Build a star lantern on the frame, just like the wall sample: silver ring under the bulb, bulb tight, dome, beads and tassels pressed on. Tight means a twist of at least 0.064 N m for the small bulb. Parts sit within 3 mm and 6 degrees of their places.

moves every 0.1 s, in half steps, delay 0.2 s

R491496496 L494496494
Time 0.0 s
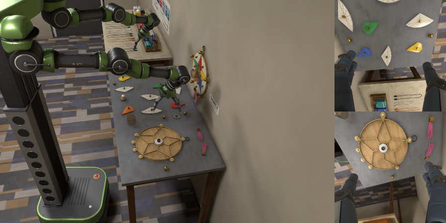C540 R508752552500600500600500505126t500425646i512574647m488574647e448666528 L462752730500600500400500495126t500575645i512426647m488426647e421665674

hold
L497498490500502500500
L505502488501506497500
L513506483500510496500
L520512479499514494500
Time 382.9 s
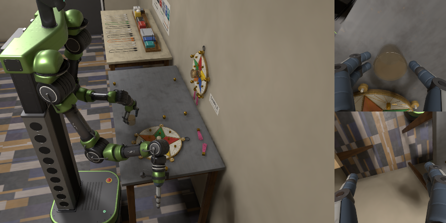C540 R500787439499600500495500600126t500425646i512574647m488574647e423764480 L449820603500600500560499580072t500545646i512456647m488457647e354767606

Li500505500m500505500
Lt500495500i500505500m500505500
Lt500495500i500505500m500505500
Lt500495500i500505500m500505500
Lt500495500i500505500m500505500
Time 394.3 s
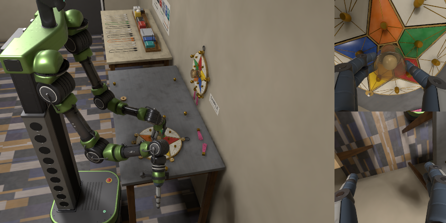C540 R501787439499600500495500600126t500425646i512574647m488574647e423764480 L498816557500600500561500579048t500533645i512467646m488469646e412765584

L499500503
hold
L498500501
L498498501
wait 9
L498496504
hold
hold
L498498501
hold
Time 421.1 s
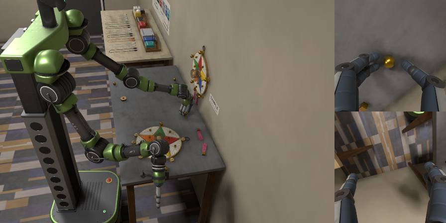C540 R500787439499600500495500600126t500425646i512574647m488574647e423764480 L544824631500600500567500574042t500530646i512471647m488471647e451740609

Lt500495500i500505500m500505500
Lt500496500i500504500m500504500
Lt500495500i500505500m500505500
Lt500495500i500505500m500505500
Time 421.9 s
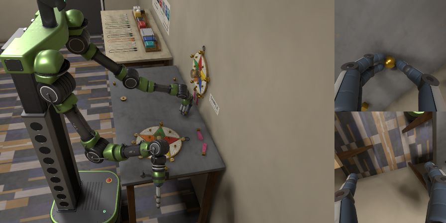C540 R501787439499600500495500600126t500425646i512574647m488574647e423764480 L544824631500600500567500574021t500519645i512480646m488482647e450741608

Lt500501500i500499500m500502500
Lt500495498i500504499m500504499
Lt500489496i500508497m500507497
Lt500485494i500511496m500510496
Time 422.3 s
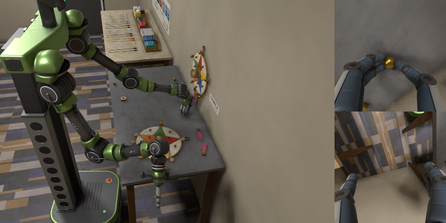C540 R500787439499600500495500600126t500425646i512574647m488574647e423764480 L544824631500600500567500574018t500518646i512482647m488484647e450741608

Li500511496
Li500512496m500511496
hold
hold
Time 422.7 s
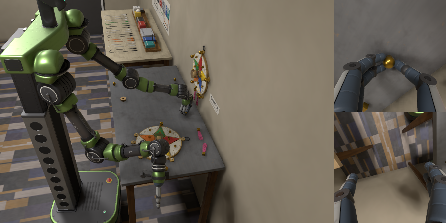C540 R501787439499600500495500600126t500425646i512574647m488574647e423764480 L544824631500600500567500574015t500515645i512483647m488485647e450741609

hold
L497486502
L496472500
L496452493
L497442479499502498500
L492448447
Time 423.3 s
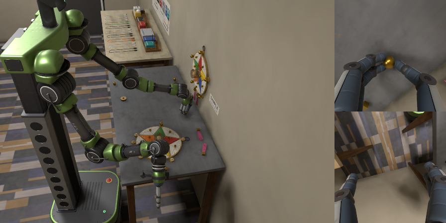C540 R501787439499600500495500600126t500425646i512574647m488574647e423764480 L543820631500600500567500574014t500515645i512483647m488485647e448743608

L486464418500504500500
L483482394500504500500
L483492385500506500500
L484500379
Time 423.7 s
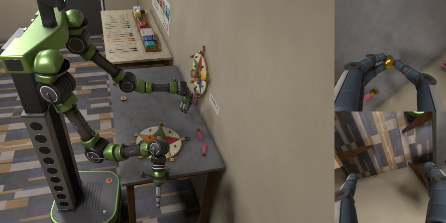C540 R500787439499600500495500600126t500425646i512574647m488574647e423764480 L542814622500600500568500573014t500515645i512483647m488485647e444748603

L486500378500506500500
L486500378
L485500376500506500500
L487498375
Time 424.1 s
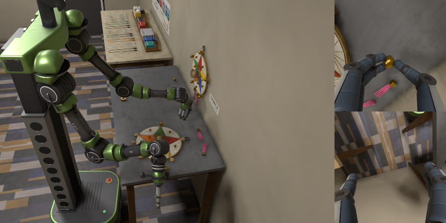C540 R501787439499600500495500600126t500425646i512574647m488574647e423764480 L540813601501600500571499571014t500515645i512483647m488485647e441750594

L490498378498504501500
L491500391498504501500
L492502412
L489508434499504498500
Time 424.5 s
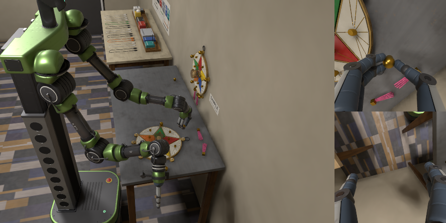C540 R500787439499600500495500600126t500425646i512574647m488574647e423764480 L538814579500600500572500569014t500515645i512483647m488485647e442748585

L490514455
L494518474
L496520489
L498514497
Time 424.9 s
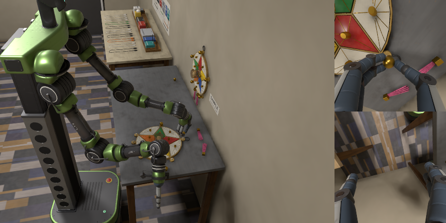C540 R501787439499600500495500600126t500425646i512574647m488574647e423764480 L537816568501600500574499568014t500515645i512483647m488485647e442747581

hold
hold
L497498502
hold
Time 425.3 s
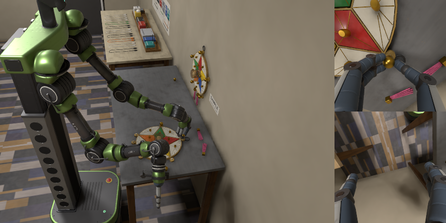C540 R501787439499600500495500600126t500425646i512574647m488574647e423764480 L537818566501600500574499568014t500515645i512483647m488485647e442746581

hold
L498498504
L498500504
L499500505
hold
L498500504
hold
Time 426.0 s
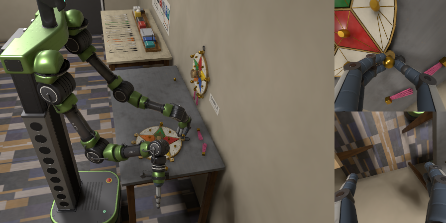C540 R501787439499600500495500600126t500425646i512574647m488574647e423764480 L537818567501600500574499568014t500515645i512483647m488485647e442746581

hold
L498500501
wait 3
L497500502
L497502502
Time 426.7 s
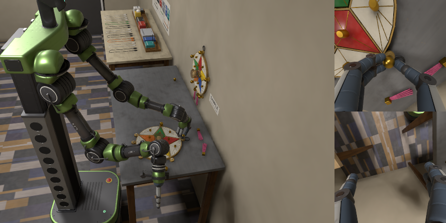C540 R501787439499600500495500600126t500425646i512574647m488574647e423764480 L537819567501600500574499568014t500515645i512483647m488485647e443746581

hold
L497502502
L497502502
hold
L497502502
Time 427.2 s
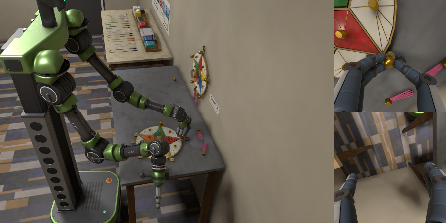C540 R501787439499600500495500600126t500425646i512574647m488574647e423764480 L537819567501600500574499568014t500515645i512483647m488485647e442746581

Lt500489496i500512495m500512495
hold
L498504501
hold
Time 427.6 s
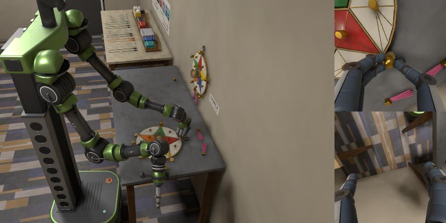C540 R500787439500600500495500600126t500425646i512574647m488574647e423764480 L537820567501600500574499568014t500515645i512483646m488485646e443746581

L497498502
L497498502
hold
Lt500488495i500511496m500510496
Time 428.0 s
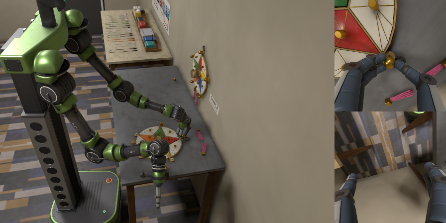C540 R500787439499600500495500600126t500425646i512574647m488574647e423764480 L537820567501600500574499568014t500516645i512484646m488486646e443746581

hold
hold
hold
L498500501
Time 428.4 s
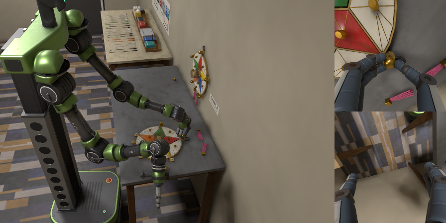C540 R500787439499600500495500600126t500425646i512574647m488574647e423764480 L537820567501600500574499568014t500516645i512484646m488486646e442746581

hold
L497500499
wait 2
L498500501
L498500501
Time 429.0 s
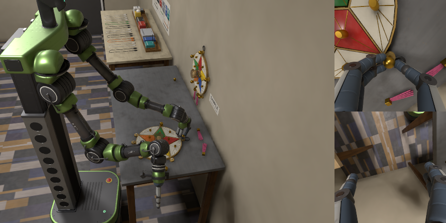C540 R501787439499600500495500600126t500425646i512574647m488574647e423764480 L537820567501600500574499568014t500516645i512484646m488486646e443746581

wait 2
L497500502
L497502502
hold
L498502501
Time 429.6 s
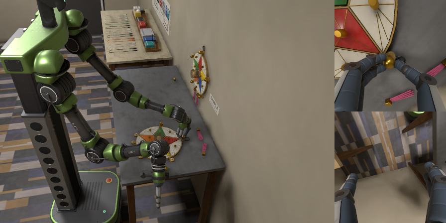C540 R501787439499600500495500600126t500425646i512574647m488574647e423764480 L537820567501600500574499568014t500516645i512484646m488486646e443746581

L498502501
hold
L497500502
hold
